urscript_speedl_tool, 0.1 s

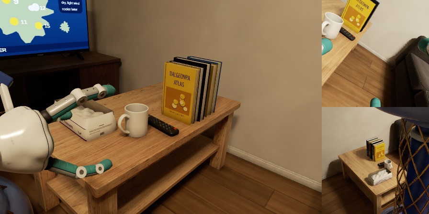R -110 187 358, 57 16 80, 82 -7 -57, 128, tips 0 -72 147, 62 36 147, -62 36 147. Camera 401, 2 38 92, 100 -5 0

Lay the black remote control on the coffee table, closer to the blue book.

speedl(in_tool([0.116, -0.026, 0.118, 0.45, -0.14, -0.40]), a=5)
rq_move(52)
set_thumb([0.000, 0.032, 0.000])
set_index([-0.052, -0.032, 0.001])
set_middle([0.052, -0.032, 0.001])
